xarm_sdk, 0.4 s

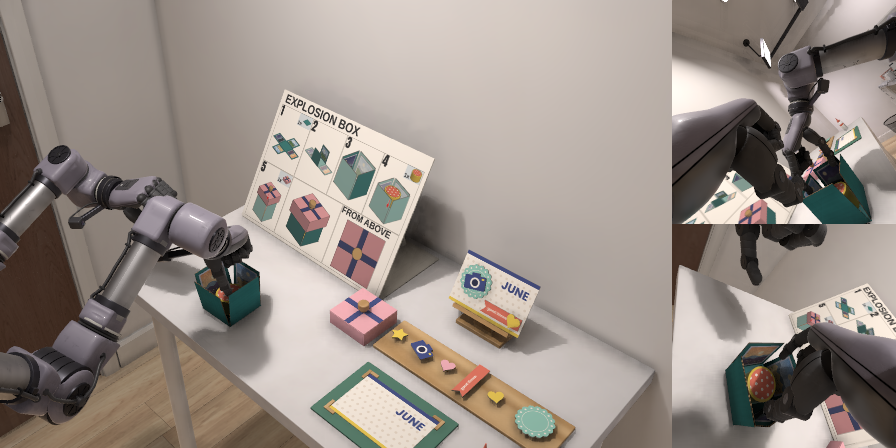R 619 -180 80, 14 -11 -98, 82 57 5, 42, tips 15 7 124, 24 86 126, 5 43 74, -11 40 66, -27 38 60. L 596 -74 162, 17 -80 -58, 2 59 -80, 18, tips 15 -6 120, 21 -35 72, 5 -44 74, -11 -40 66, -27 -38 60. Base. Camera -160 -940 974, 67 45 -59, 54 -84 -1
right.set_servo_cartesian([619.1, -179.7, 80.3, 176.8, 10.2, 124.3])
right.set_gripper_position(372)
right.move_thumb(15.1, 7.4, 124.2)
right.move_index(24.0, 85.7, 125.8)
right.move_middle(5.0, 43.1, 73.9)
right.move_ring(-11.3, 40.0, 65.8)
right.move_little(-27.1, 37.9, 59.7)
left.set_servo_cartesian([596.4, -74.1, 161.6, -125.9, 6.8, -173.1])
left.set_gripper_position(159)
left.move_thumb(15.1, -6.5, 120.4)
left.move_index(20.8, -35.0, 72.1)
left.move_middle(5.0, -43.7, 74.3)
left.move_ring(-11.3, -40.2, 66.2)
left.move_little(-27.0, -37.5, 59.5)
base.move(0.0, 0.0, 0.0)

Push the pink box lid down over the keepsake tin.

right.set_servo_cartesian([619.1, -179.7, 92.3, 177.0, 10.0, 124.3])
right.move_thumb(15.0, 7.6, 124.2)
right.move_index(24.5, 85.7, 125.8)
right.move_middle(5.0, 43.3, 73.6)
right.move_ring(-11.5, 40.5, 65.7)
right.move_little(-27.1, 37.9, 59.8)
left.set_servo_cartesian([596.2, -73.8, 161.8, -125.9, 6.8, -173.1])
left.set_gripper_position(157)
left.move_thumb(15.3, -6.5, 120.0)
left.move_index(20.5, -34.8, 72.7)
left.move_middle(5.0, -43.7, 74.4)
left.move_ring(-11.3, -40.2, 66.3)
left.move_little(-26.9, -37.4, 58.7)
base.move(0.1, -0.1, 0.0)
